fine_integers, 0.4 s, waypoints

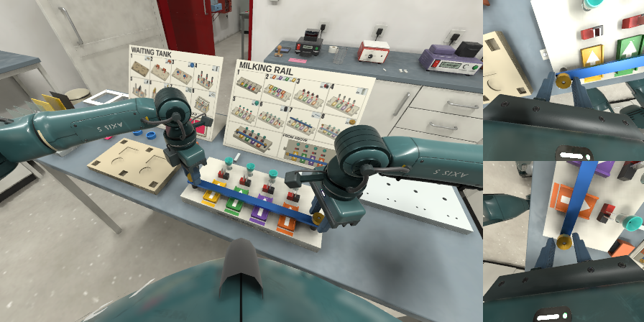R 317 -177 76, 0 0 -100, 99 13 0, 34. L 444 135 76, -1 0 -100, -75 -66 1, 34. Base. Head 0 45. Camera 110 0 473, 70 0 -71, 0 -100 0
31673,-17699,7623,20643,23640,-26,3422,44365,13476,7618,28632,-12864,-121,3422,0,0,0,-16,7914

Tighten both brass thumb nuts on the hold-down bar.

31722,-17702,7622,9046,30040,6,3422,44362,13581,7516,31449,90,-46,3422,-4,-4,0,-16,7912
